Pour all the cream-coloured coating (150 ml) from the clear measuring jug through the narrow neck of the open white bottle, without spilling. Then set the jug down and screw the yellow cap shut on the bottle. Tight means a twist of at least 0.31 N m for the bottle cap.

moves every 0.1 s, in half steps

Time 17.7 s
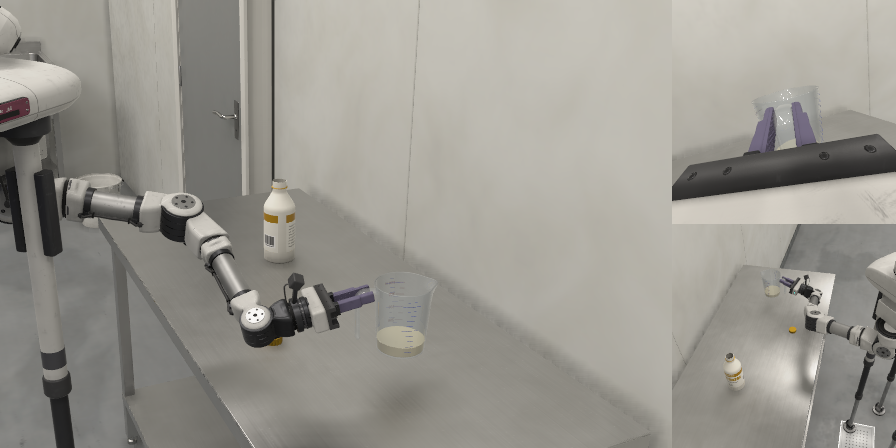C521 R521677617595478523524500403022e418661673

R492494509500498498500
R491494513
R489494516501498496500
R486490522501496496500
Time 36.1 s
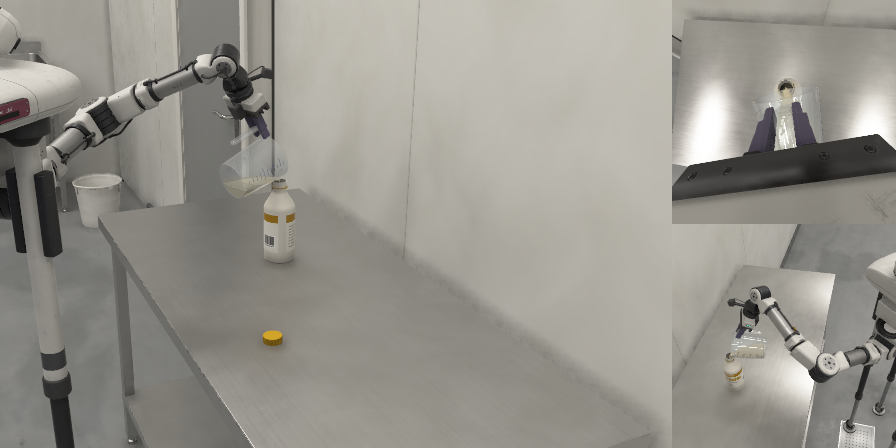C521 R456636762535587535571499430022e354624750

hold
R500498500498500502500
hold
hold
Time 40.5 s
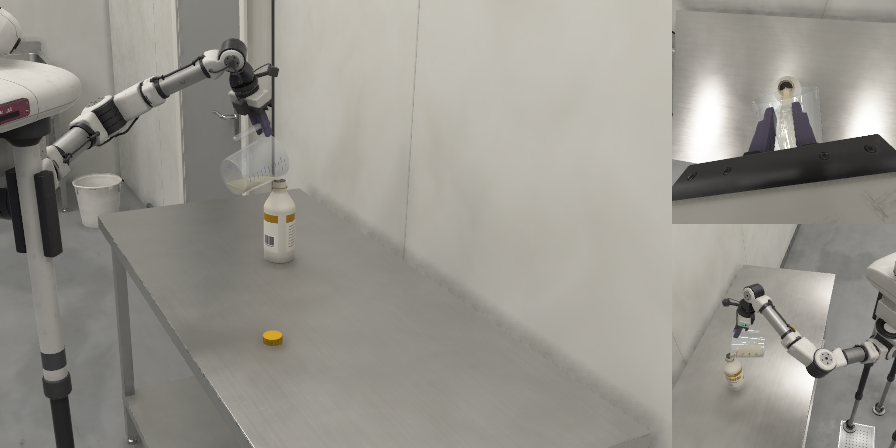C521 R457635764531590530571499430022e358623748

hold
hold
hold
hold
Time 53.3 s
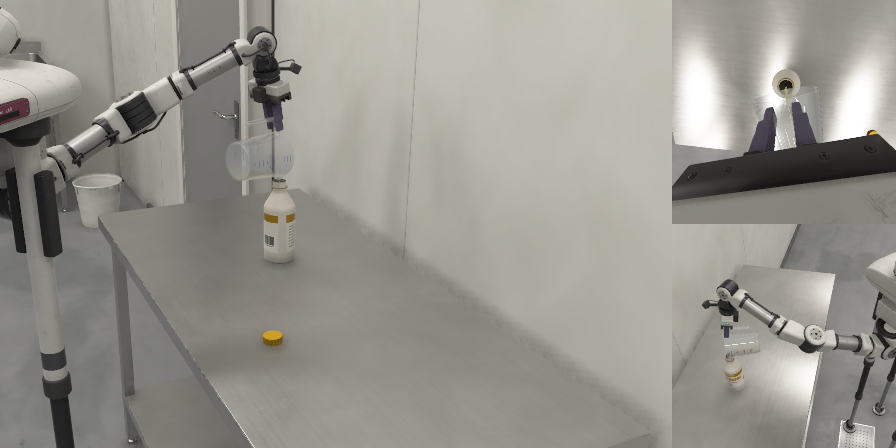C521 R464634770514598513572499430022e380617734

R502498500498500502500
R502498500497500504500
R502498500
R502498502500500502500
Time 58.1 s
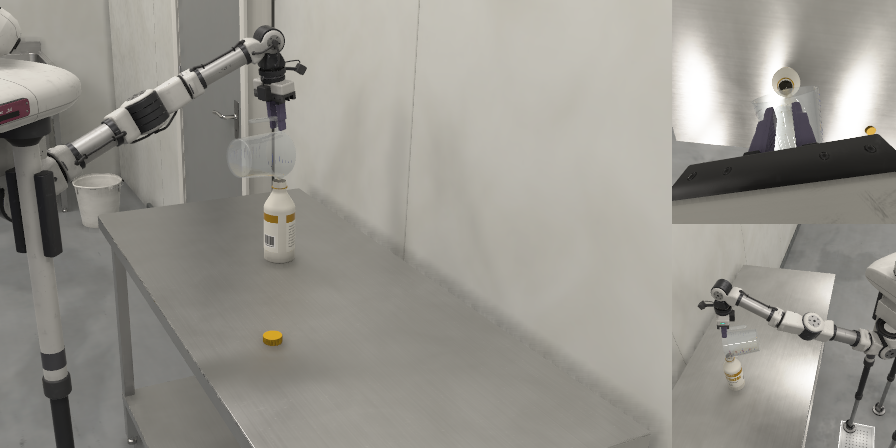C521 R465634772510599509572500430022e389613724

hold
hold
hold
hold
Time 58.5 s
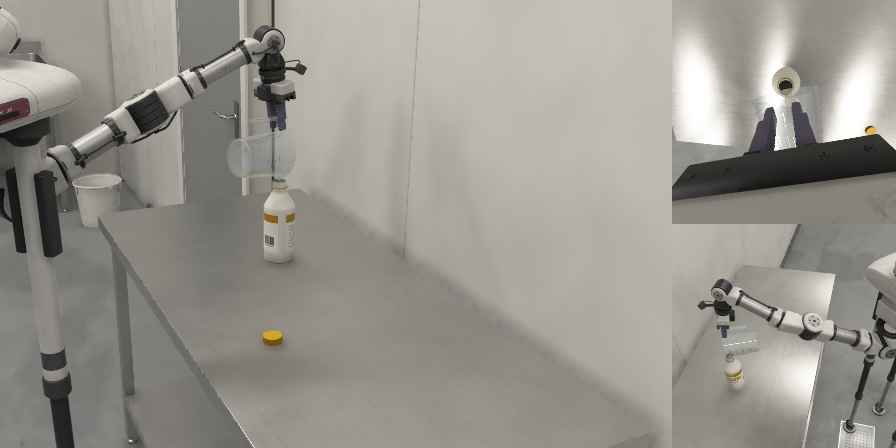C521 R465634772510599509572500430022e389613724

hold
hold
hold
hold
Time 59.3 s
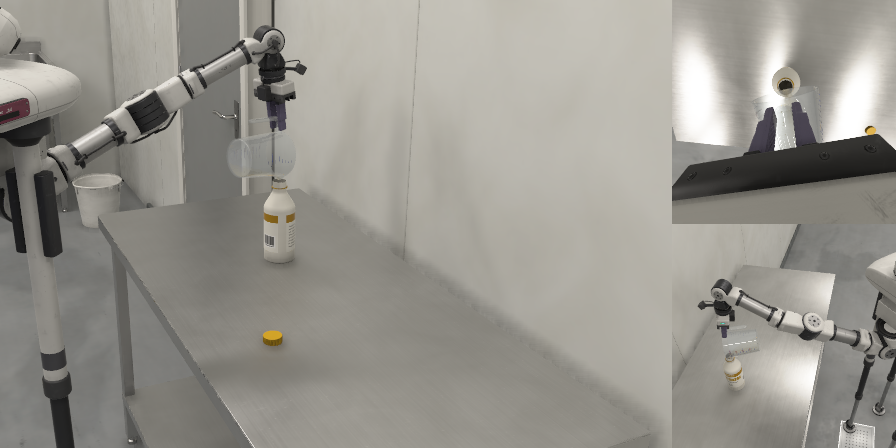C521 R465634772510599509572500430022e389613724

hold
hold
hold
hold
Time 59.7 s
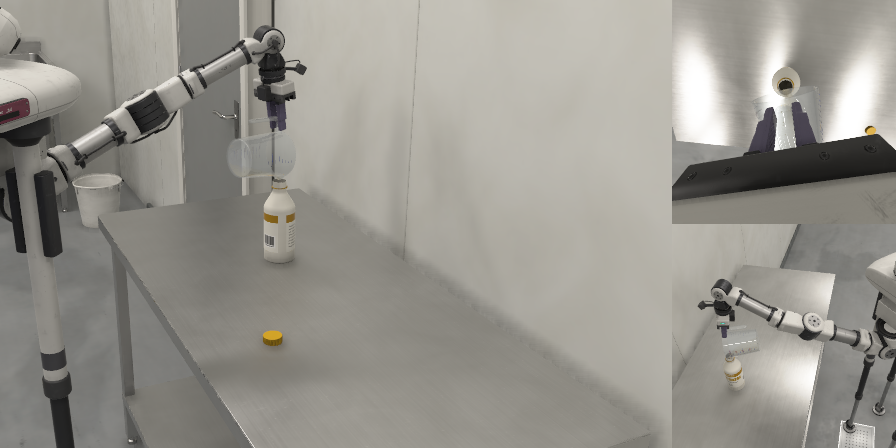C521 R465634772510599509572500430022e389613724

hold
hold
hold
hold
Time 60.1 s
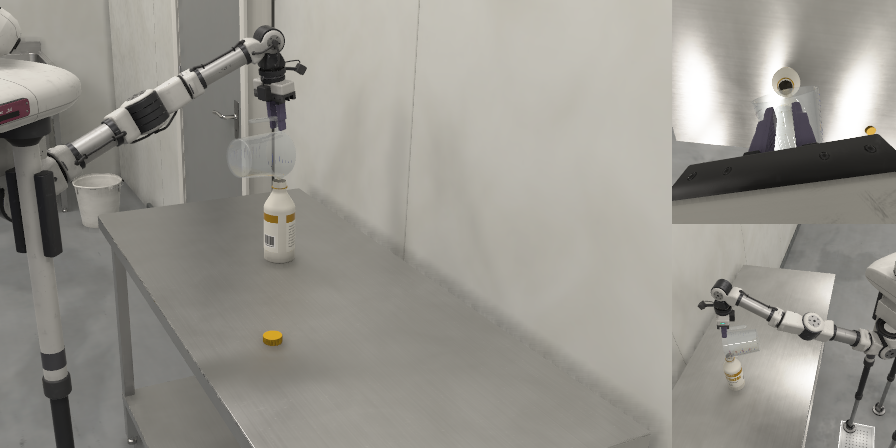C521 R465634772510599509572500430022e389613724

hold
hold
hold
hold
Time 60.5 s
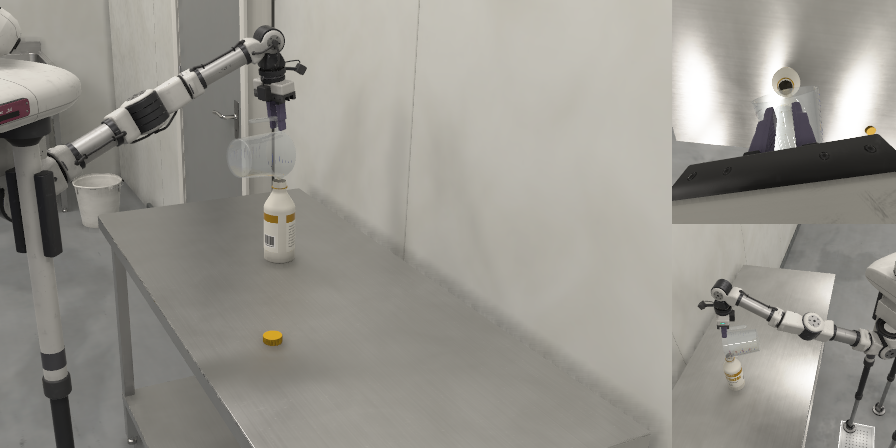C521 R465634772510599509572500430022e389613724

hold
hold
hold
hold
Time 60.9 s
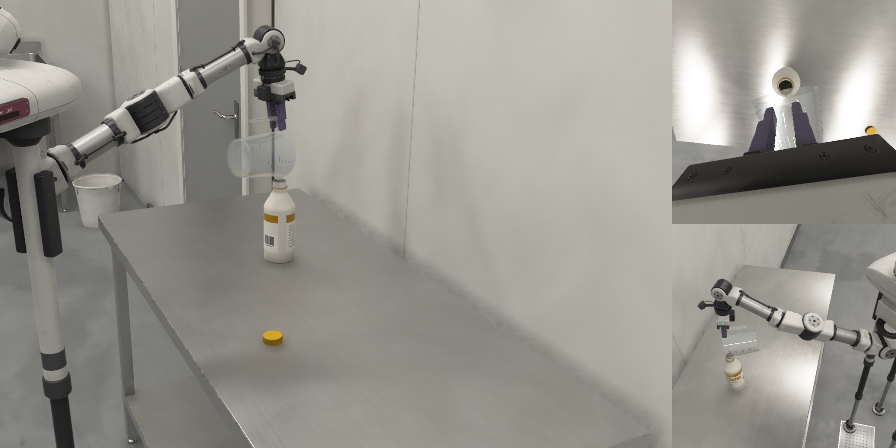C521 R465634772510599509572500430022e389613724

hold
hold
hold
hold
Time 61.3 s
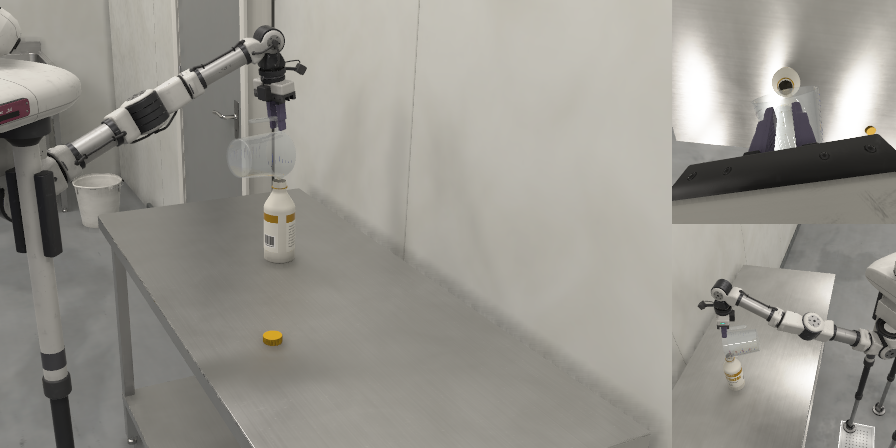C521 R465634772510599509572500430022e389613724

hold
hold
hold
hold
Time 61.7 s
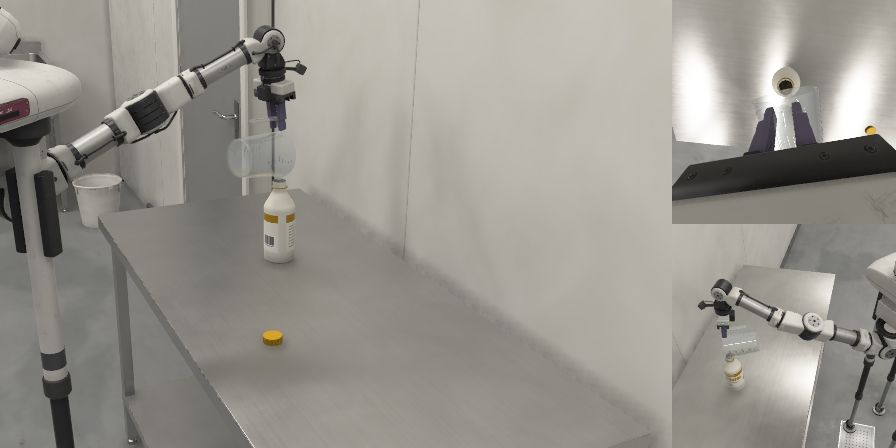C521 R465634772510599509572500430022e389613724

hold
hold
hold
hold
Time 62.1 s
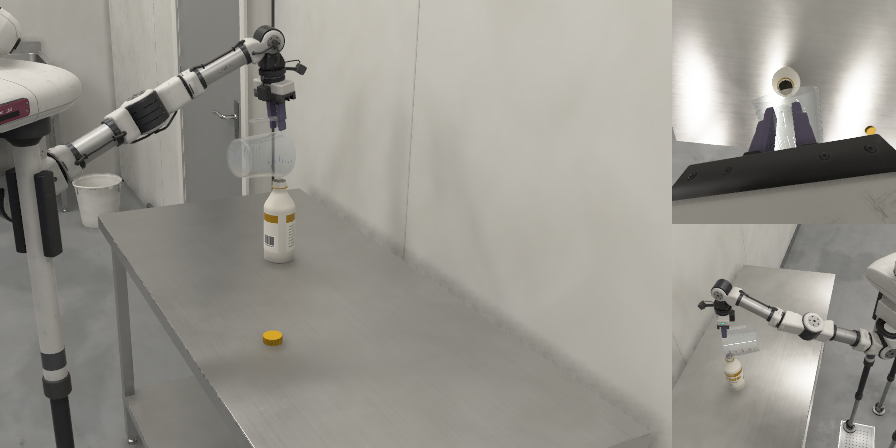C521 R465634772510599509572500430022e389613724

hold
hold
hold
hold
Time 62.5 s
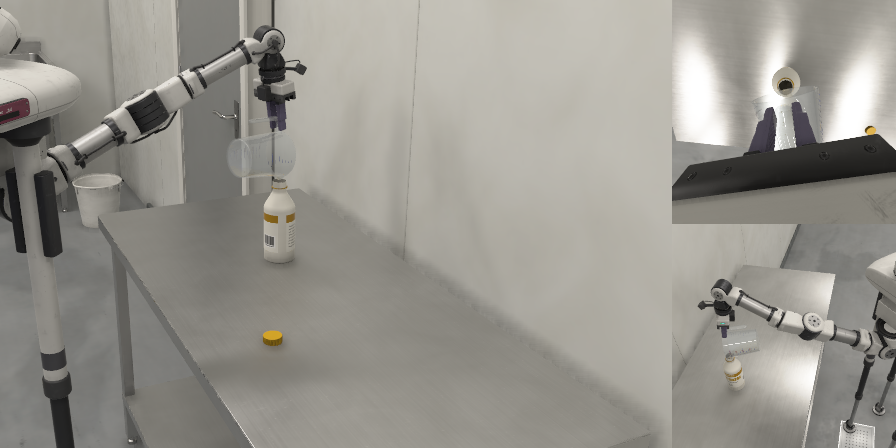C521 R465634772510599509572500430022e389613724

hold
hold
hold
hold
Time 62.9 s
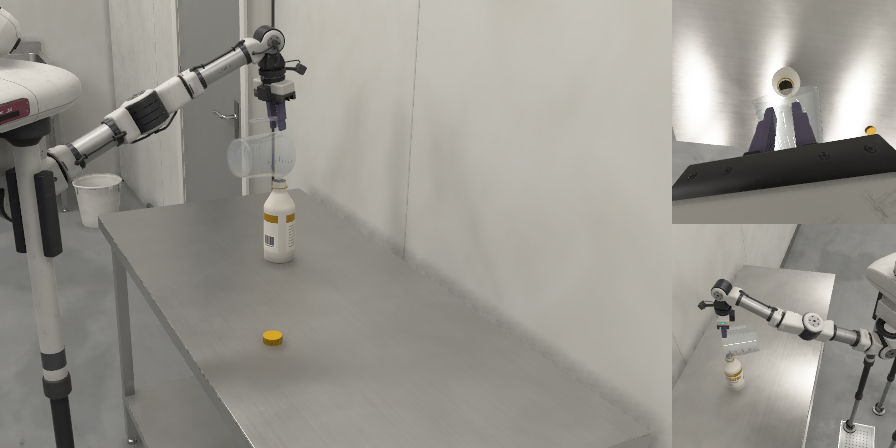C521 R465634772510599509572500430022e389613724

hold
hold
hold
hold
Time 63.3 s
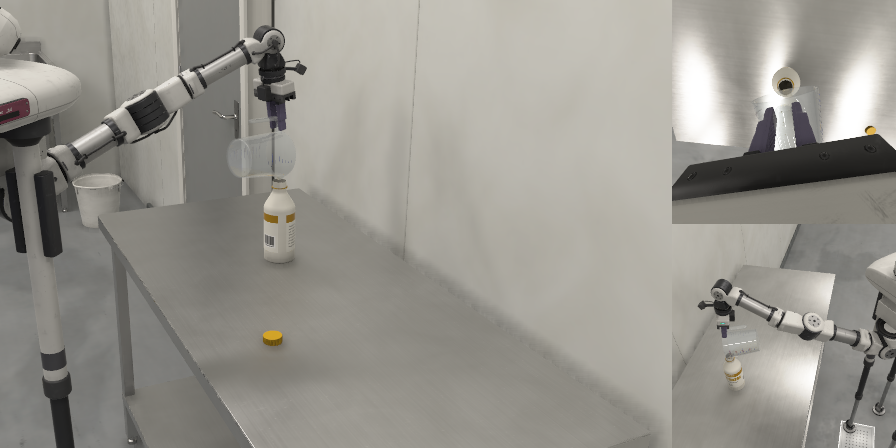C521 R465634772510599509572500430022e389613724

hold
hold
hold
hold
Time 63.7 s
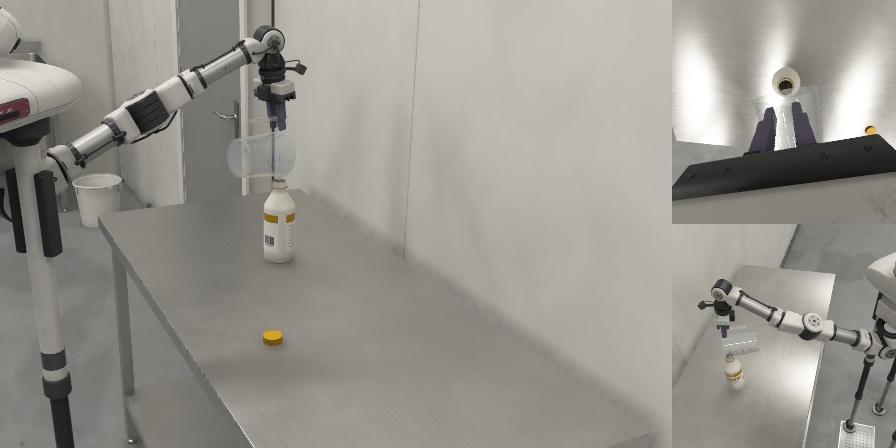C521 R465634772510599509572500430022e389613724

hold
hold
hold
R498498498
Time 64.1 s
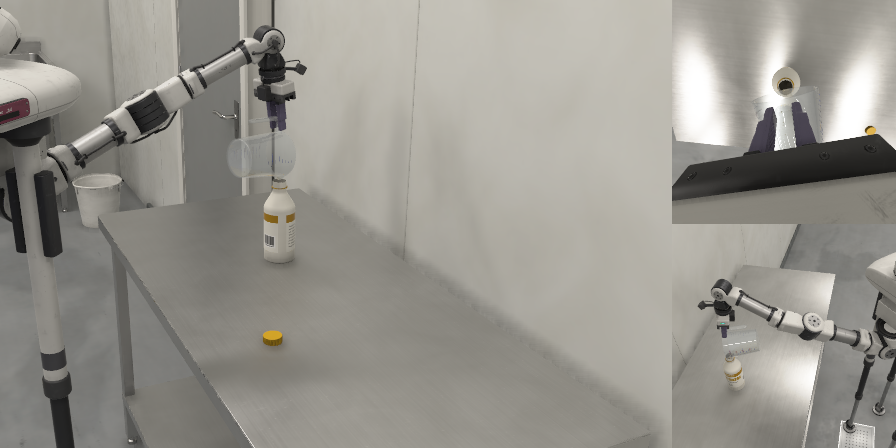C521 R465634772510599509572500430022e389613724

R496498497500500498500
R495496495503500496500
R491496494505500495500
R490494490508500491500e443508552
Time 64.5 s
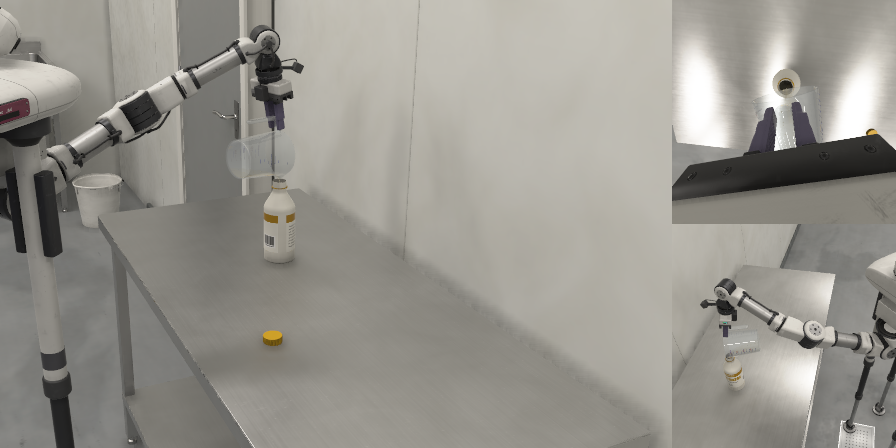C521 R464633771513598513572500430022e383615731

R486494487510500490500
R483494484510500490500
R483496484511500488500
R483496482513500486500
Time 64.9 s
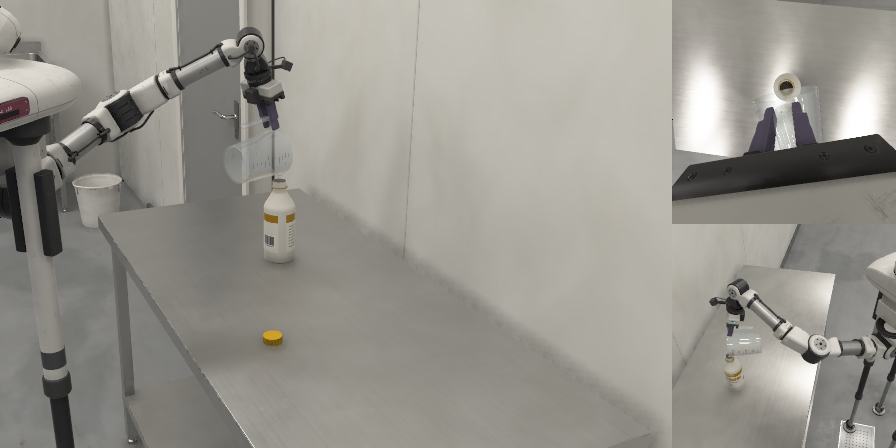C521 R461632768522595522572499430022e370618741

R483496482515500487500
R482498480515500487500
R482500480515500485500
R482502480515500485500
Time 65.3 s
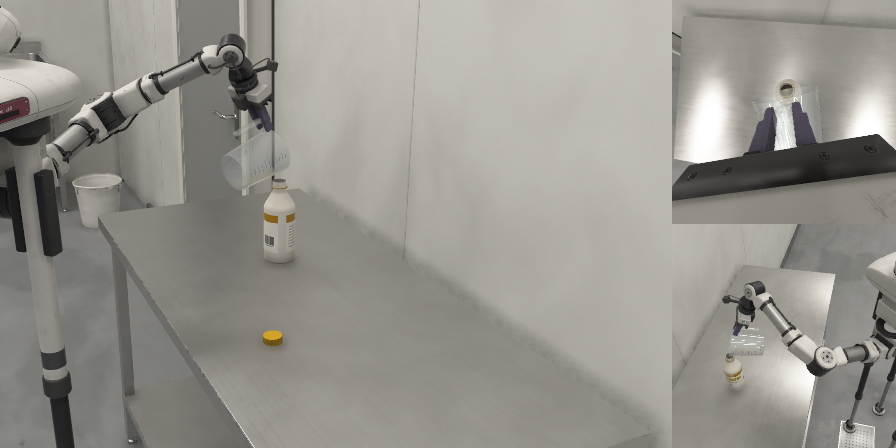C521 R457632763533588534572499430022e358621748

R482506480515500485500
R482508480515502485500e450510517
R480508480515502485500
R478510477515500485500
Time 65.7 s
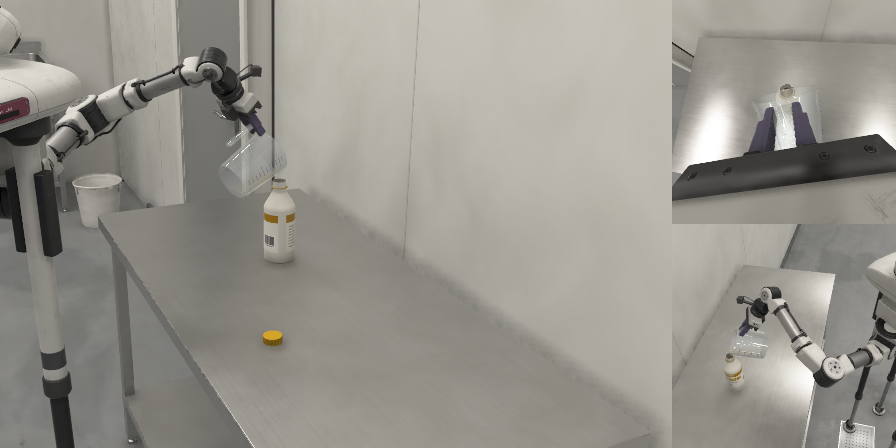C521 R453634759544579543571499430022e347624752

R480512476515500487500
R482514478514500489500
R482514480513500488500
R479512482513500488500
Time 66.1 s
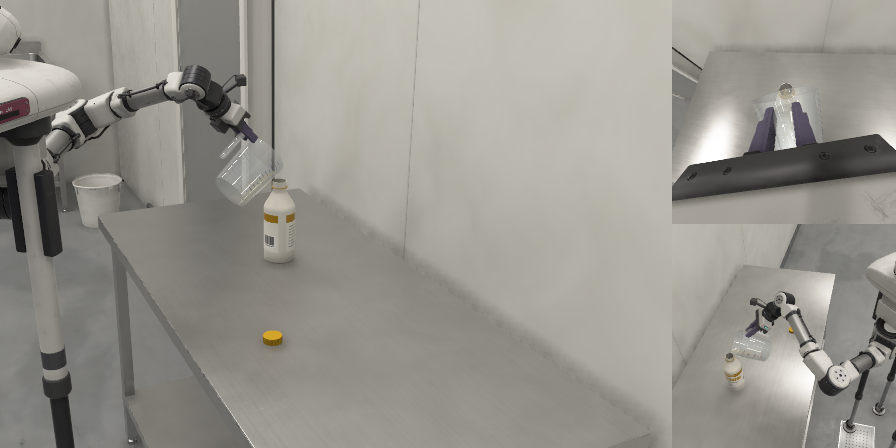C521 R448637754551569551571499430022e340627754

R481512482510500490500
R485510483508500491500
R489508486507500493500
R492506490505500495500
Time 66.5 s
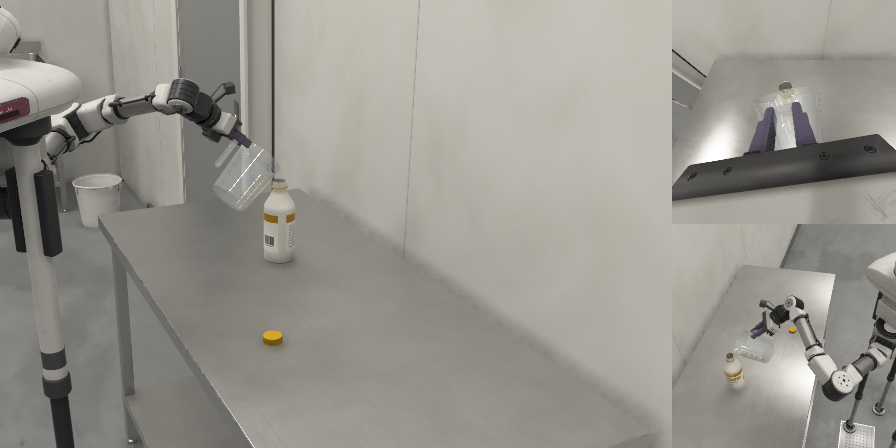C521 R445639751555562556571499430022e335630755

R495504497
R496502499502500498500
hold
hold
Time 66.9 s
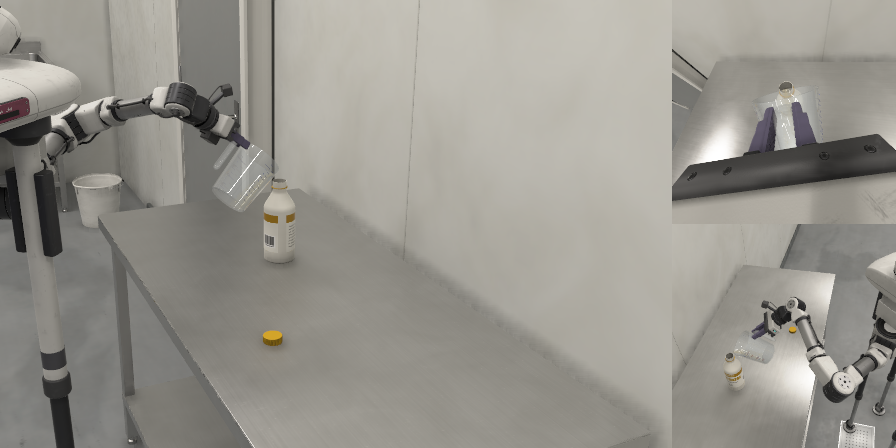C521 R445639751556561556571499430022e334630755

hold
hold
hold
hold
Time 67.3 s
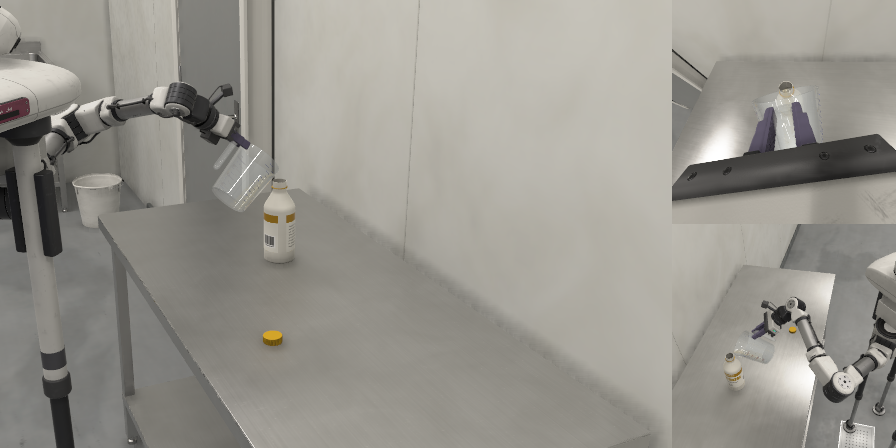C521 R445639751556561556571499430022e334630755

hold
R499500496
R498498491
R498498489
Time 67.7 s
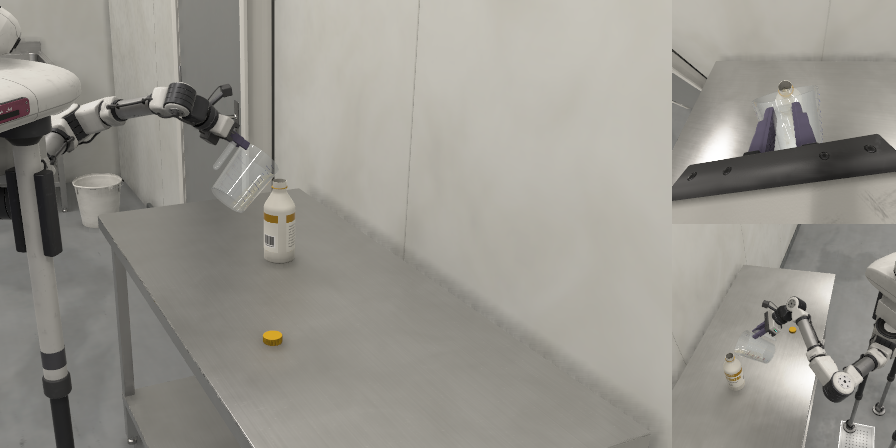C521 R444639750556561556571499430022e334630755

R499498484502502500500
R501496476502504498500
R502496470502504498500
R503500466503504496500
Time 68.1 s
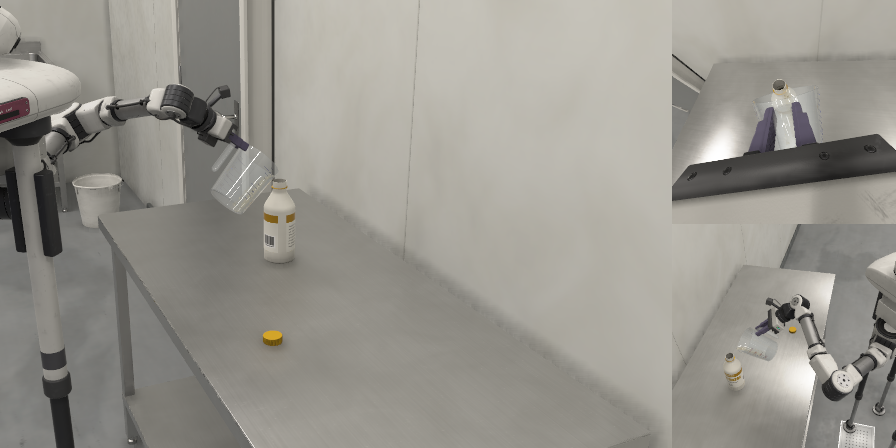C521 R445639744558559556569500428022e335630755

R506504458503504495500
R510508451505506495500
R513510445507506493500
R514512442508506491500
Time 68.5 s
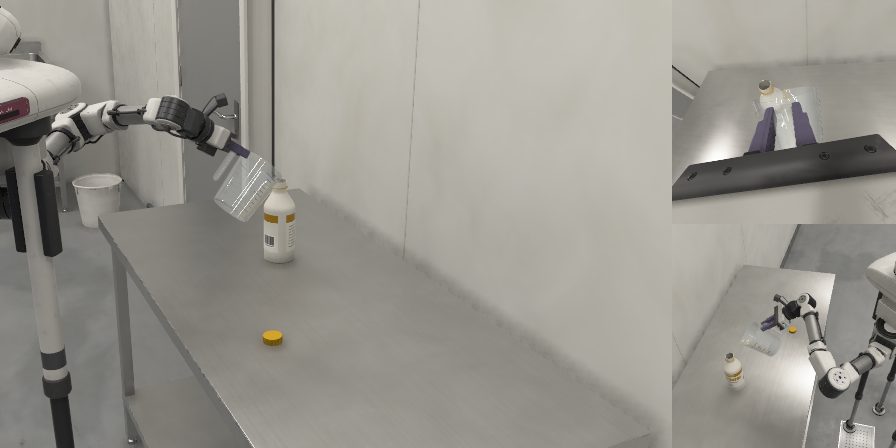C521 R447641733563554556566500425022e339629754

R517512436508506491500
R521512433508506489500
R526514432511506488500
R528516432511506488500
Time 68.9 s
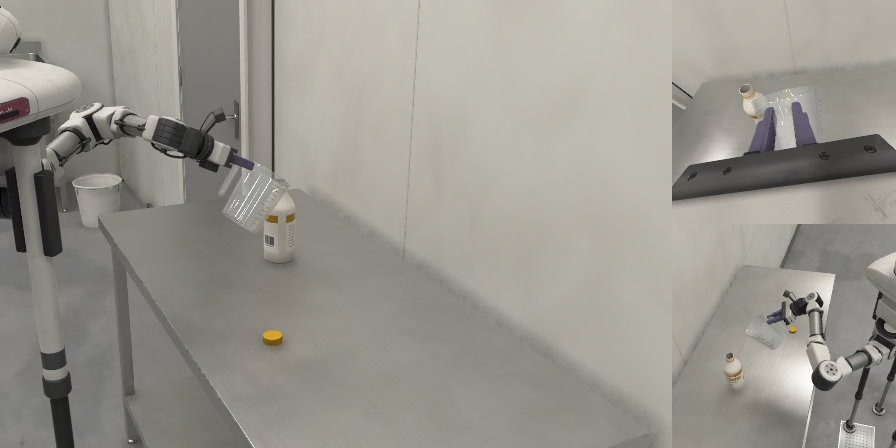C521 R451644719570544557563500422022e349629752

R529518434511506488500
R533520437511504488500
R534520440511504488500
R534520440509506485500
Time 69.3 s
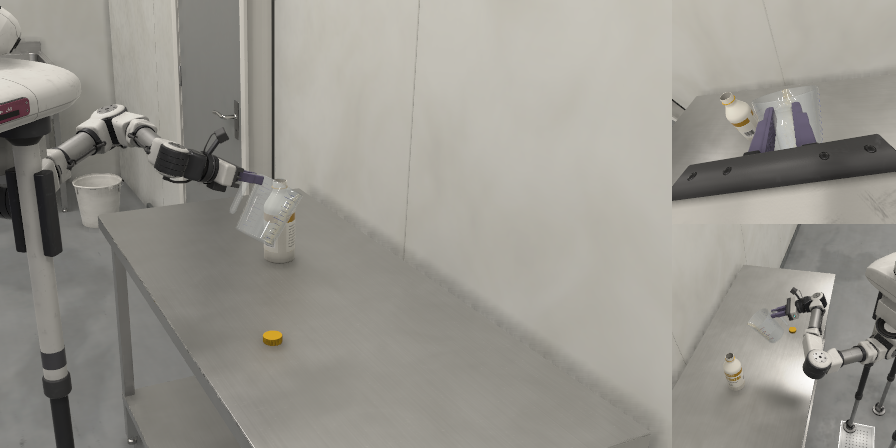C521 R459648705575533557560500420022e363628748

R532520439509506485500e563498470
R530522439511504486500
R531522437511504488500
R533524435511506488500
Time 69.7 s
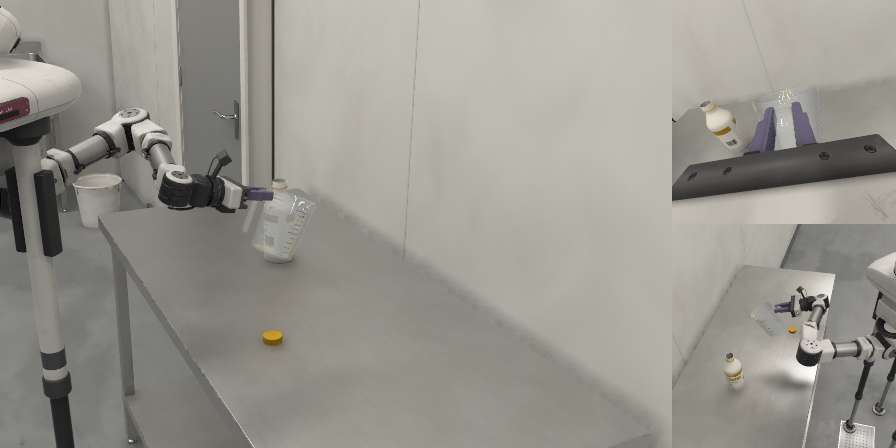C521 R465652693580521557558500418022e377628740

R533524437509506485500
R534524441509506485500
R536524444509504487500
R539524447509504487500
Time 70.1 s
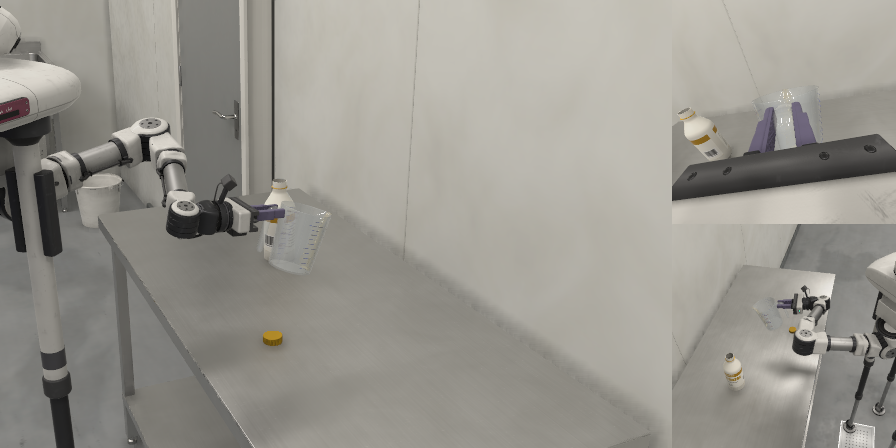C521 R473658679584508554554500416022e391632730

R539526449509506485500
R539526449509506485500
R541524445509506487500
R544524441509504487500
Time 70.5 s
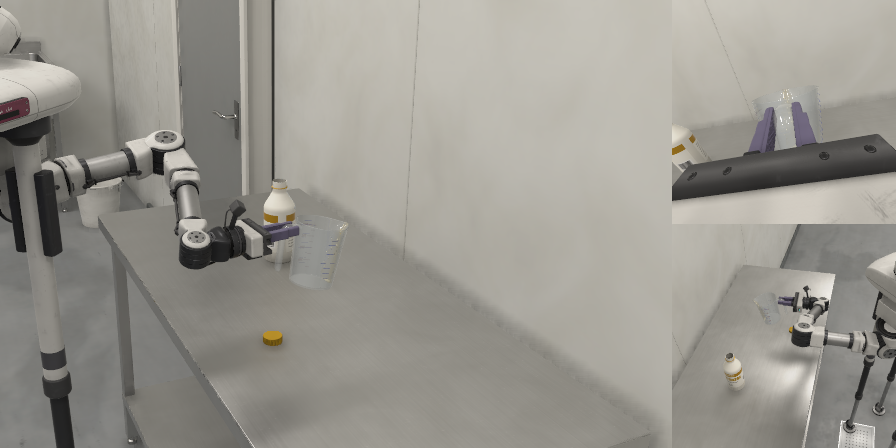C521 R482664667586495551551500414022e401637719

R542524441509504487500
R542522443506506489500e536518440
R543520447506506489500
R547520448506506489500
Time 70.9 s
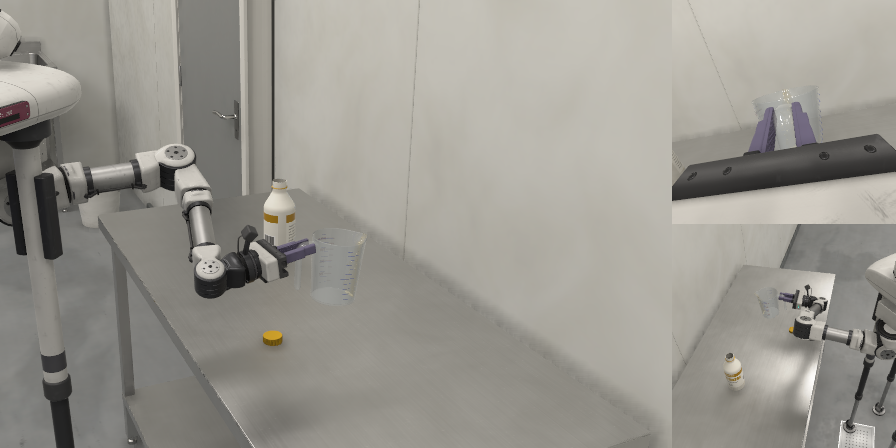C521 R492669655587485548548500412022e410642706

R547522448506506491500
R543526445505506493500
R542524443503508495500
R542520441503508495500
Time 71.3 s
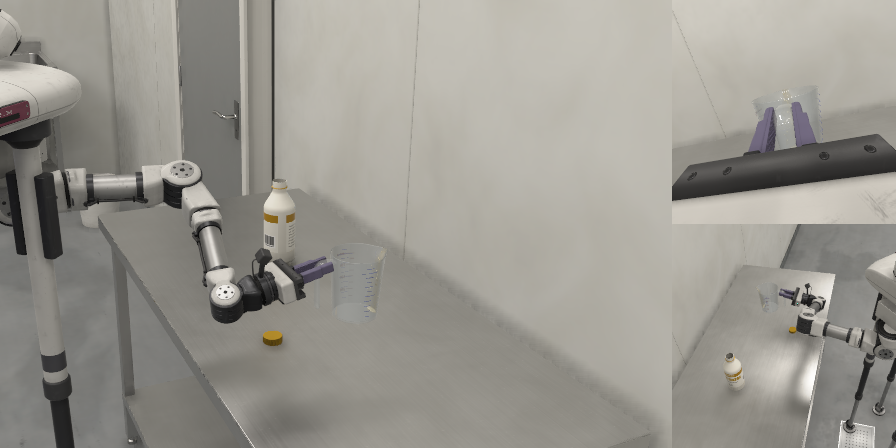C521 R502674643588479543544500410022e415648693

R544518443501506496500e516518440
R546516444500508498500
R544514443500508500500
R542518443500508500500
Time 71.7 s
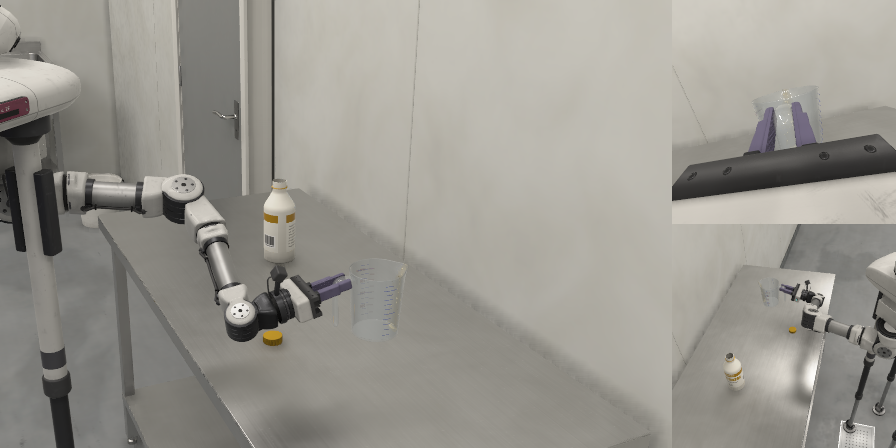C521 R511678630590478538539500408022e418652681

R539518445500510500500
R537522448500510500500
R531524455500510500500
R526528460500510500500
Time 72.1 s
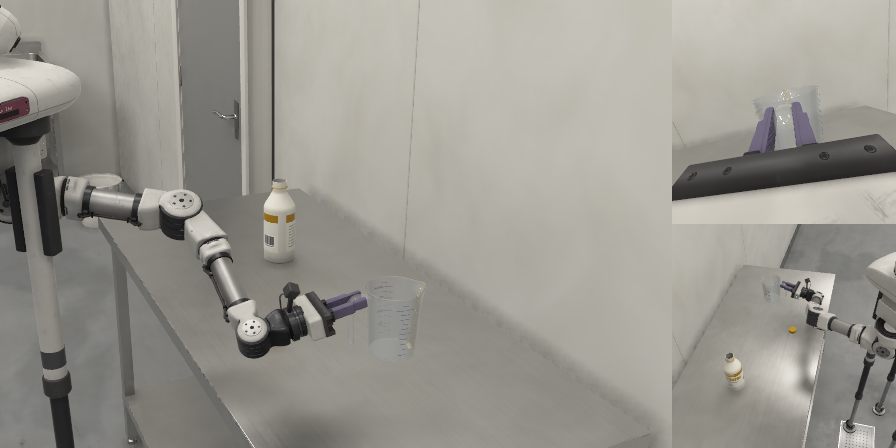C521 R519683619592478532532500405022e418658669

R520528471500510500500
R514526480500510500500
R507524493500508500500
R504520499500506500500
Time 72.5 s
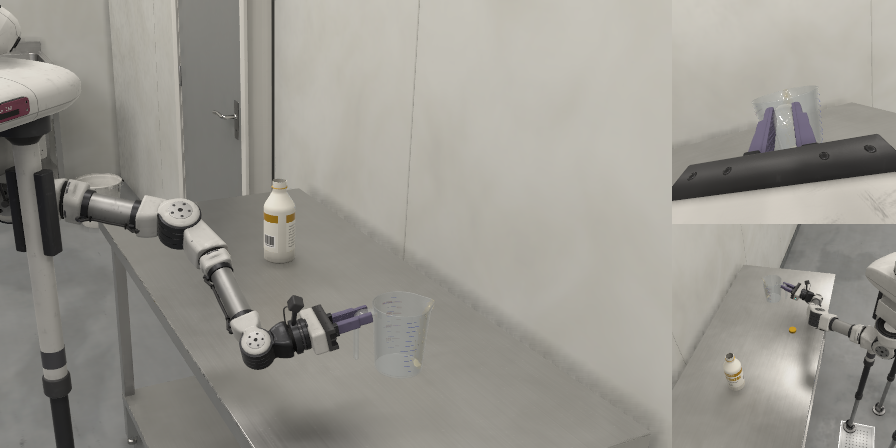C521 R521689615594478525526500403022e418662666

R504516503502504500500
R501510504500504500500
R501506504500502498500
R502504502
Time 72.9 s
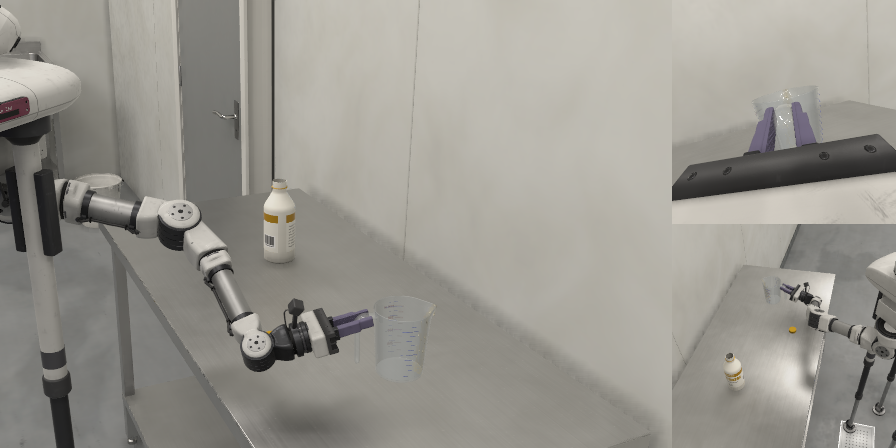C521 R522691616595478523524500403022e418663667

hold
hold
hold
hold
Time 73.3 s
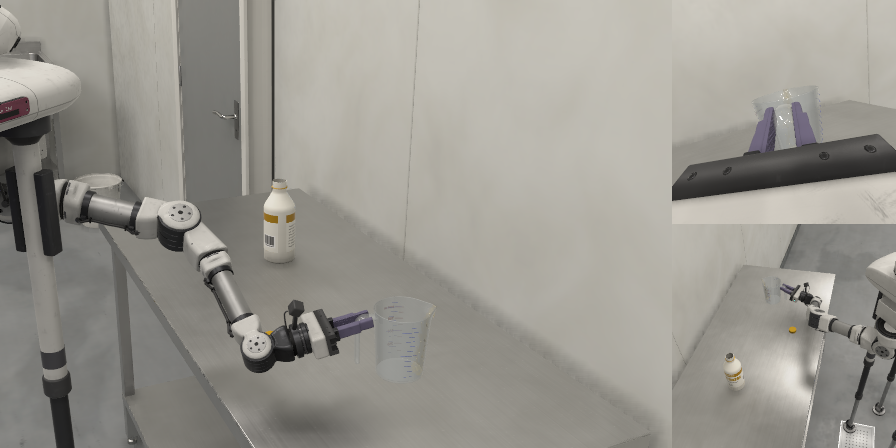C521 R522691616595478523524500403022e418663666

hold
hold
hold
hold
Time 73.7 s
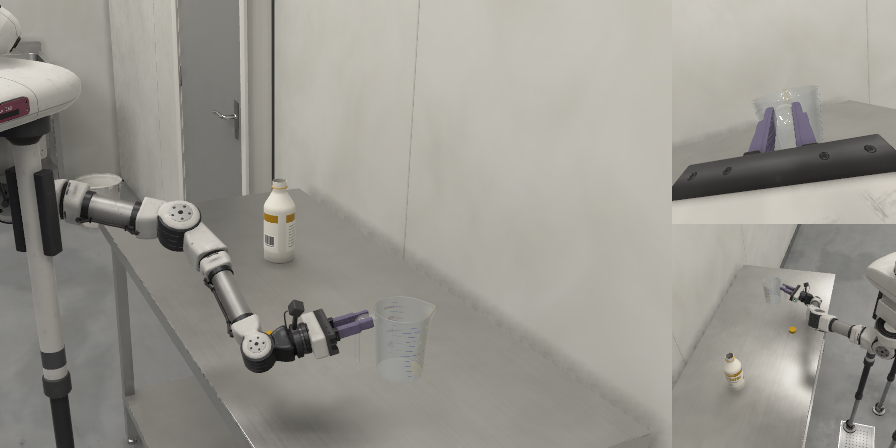C521 R522691616595478523524500403022e418663666

hold
hold
R500502500
R500508500e501498496
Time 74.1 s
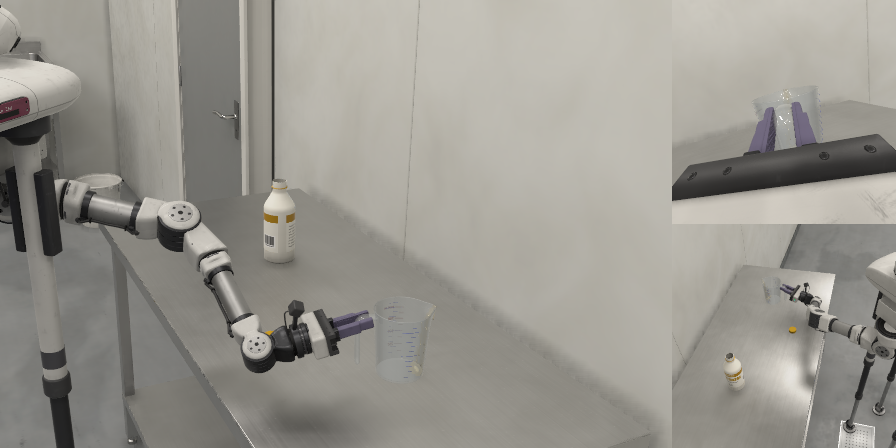C521 R522692616595478523524500403022e417663666

R500510500
R500506500
R500502500
R500504500
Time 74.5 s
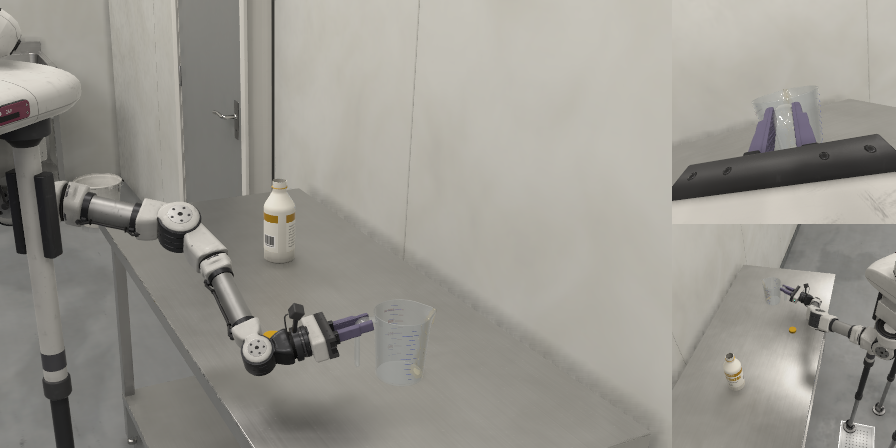C521 R522693616595478523524500403022e418664666

R500504500
R500504500
hold
R500502500
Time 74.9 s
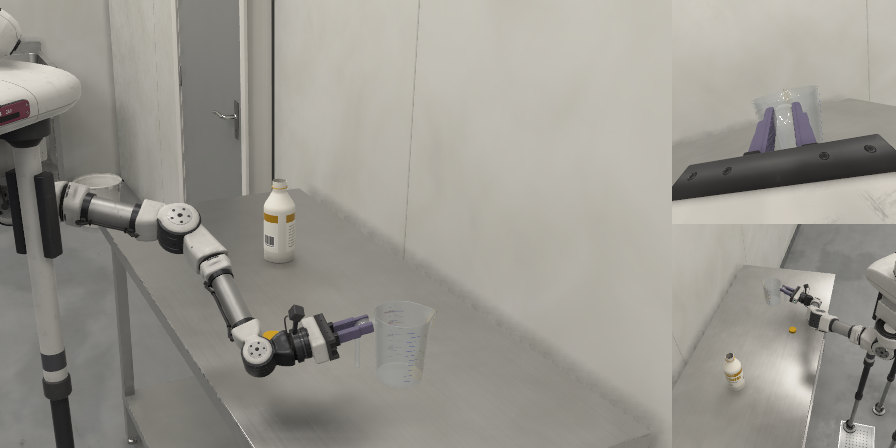C521 R522694616595478523524500403022e418664665

R500504500
R500506500
R500500500
hold
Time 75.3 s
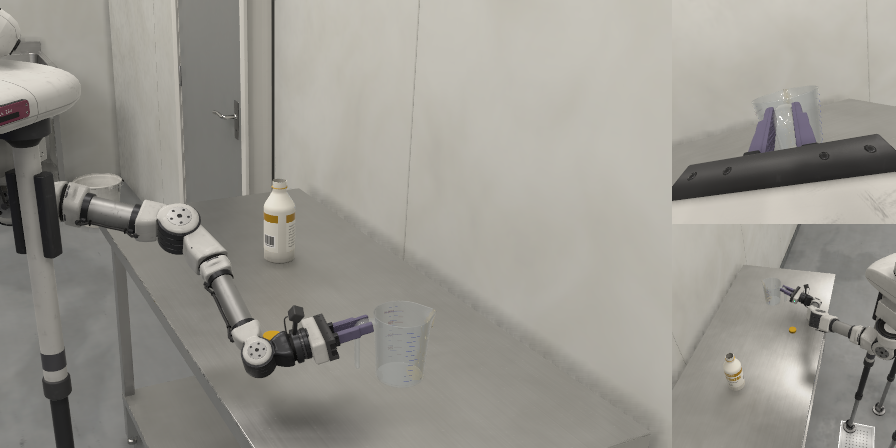C521 R522694616595477523524500403022e418664665

hold
hold
hold
hold
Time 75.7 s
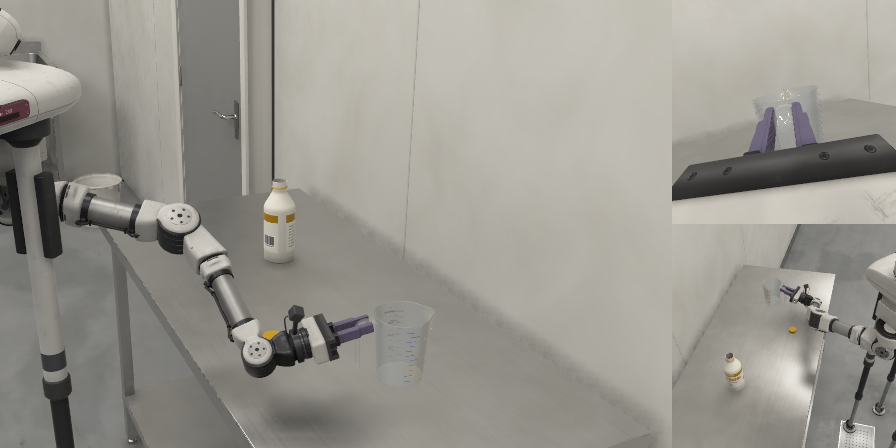C521 R522694616595477523524500403022e418664665

hold
hold
R500500500500500500540
R500500500500500500540
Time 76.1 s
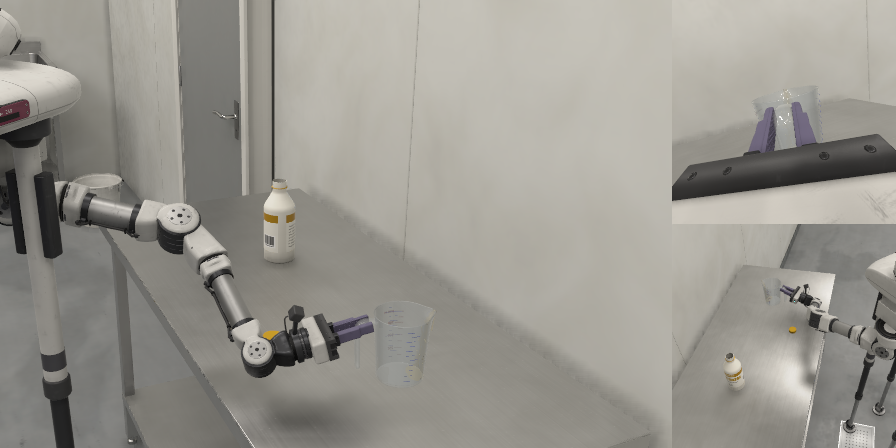C521 R522694616595477523524500403022e418664665

R500500500500500500540
R500500500500500500540
R500500500500500500529
hold
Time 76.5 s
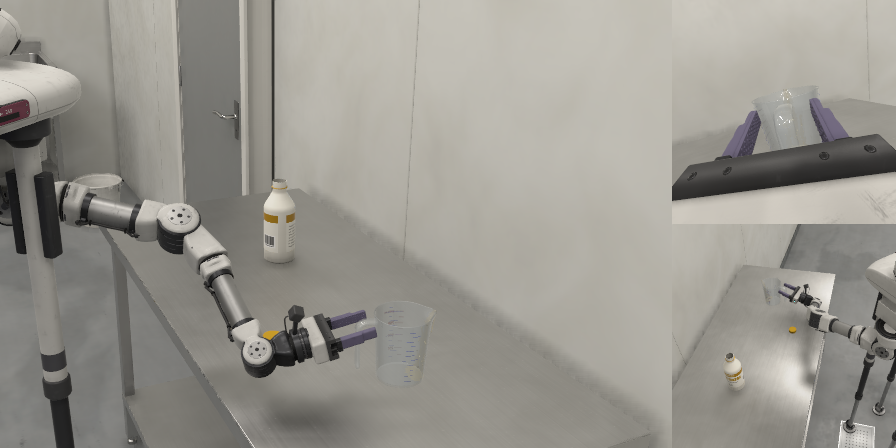C521 R522694616595477523524500403067e418664665

hold
hold
R496500499
R490500498
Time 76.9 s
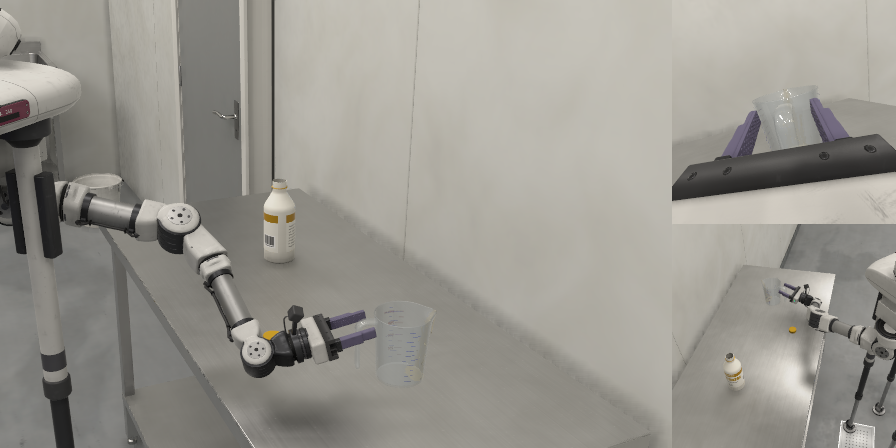C521 R521694616595477523524500403067e418664665

R482498497
R473498493
R467498489
R461496490
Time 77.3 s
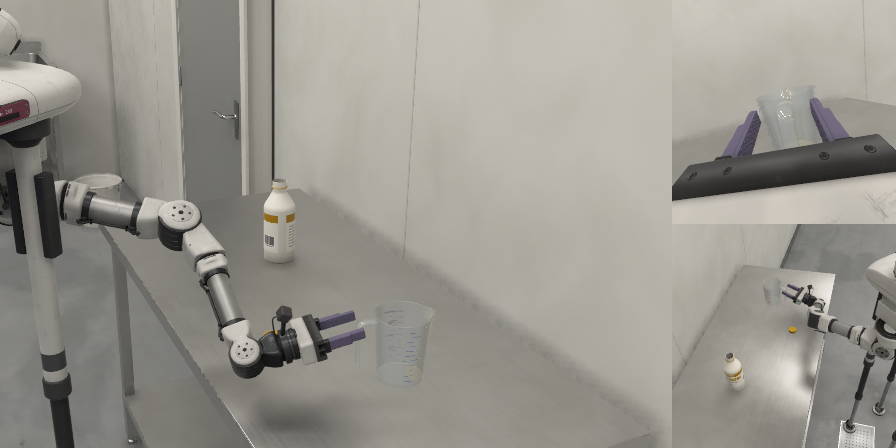C521 R515693614595477523524500403067e418663668

R457496490
R459496490
R467498491
hold
